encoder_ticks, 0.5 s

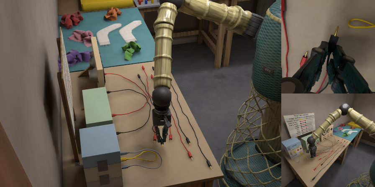R joints 120 20 37 94 -57 -51 -8, 798 -108 75, 1 1 -100, 83 -55 1, 13. Torso joints 621. Base. Camera 1555 804 1193, -47 -66 -59, -80 60 -3
3411,2277,2469,3116,1394,1468,1959,13,621,0,0,2048

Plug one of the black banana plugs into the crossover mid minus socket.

3472,2319,2379,3144,1438,1501,2223,0,621,0,0,2048
